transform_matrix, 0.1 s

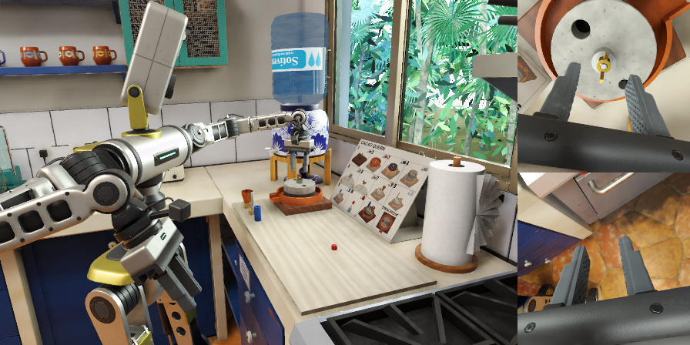R 358 -353 196, 49 12 -87, 25 -97 0, 31. L 356 563 169, 0 0 -100, -97 24 0, 46. Base. Camera 622 -776 531, -30 92 -27, 95 30 -4
right matrix: 0.837 0.253 0.486 0.358 0.220 -0.967 0.125 -0.353 0.502 0.002 -0.865 0.196; gripper: 0.031
left matrix: -0.244 -0.970 0.001 0.356 -0.970 0.244 0.001 0.563 -0.001 -0.001 -1.000 0.169; gripper: 0.046
base: 0.000 0.000 0.000

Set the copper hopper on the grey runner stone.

left matrix: -0.244 -0.970 0.000 0.355 -0.970 0.244 0.000 0.563 0.000 0.000 -1.000 0.182
